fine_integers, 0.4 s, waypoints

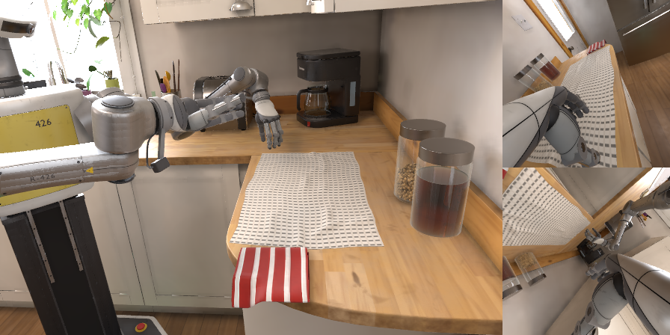R 560 329 333, 47 87 16, -80 49 -34, 104, tips 9 -10 133, 25 112 135, 7 113 135, -11 113 131. L 170 718 74, 1 -1 -100, -96 29 -2, 71, tips 11 -7 134, 25 -94 135, 6 -95 135, -11 -95 131. Camera 1133 -75 492, -74 55 -38, 62 78 -7
56048,32902,33274,-9399,10847,6044,10370,875,-1007,13304,2489,11231,13490,651,11273,13532,-1139,11317,13132,16978,71758,7409,-18690,25162,-221,7121,1147,-720,13407,2508,-9437,13540,640,-9486,13525,-1134,-9514,13118

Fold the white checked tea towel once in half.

54197,34982,22439,-7081,19365,5679,10370,877,-993,13309,2491,11221,13493,655,11266,13535,-1140,11305,13136,16966,71745,7450,-18804,25144,-148,7134,1124,-707,13403,2483,-9441,13586,636,-9502,13527,-1129,-9573,13114
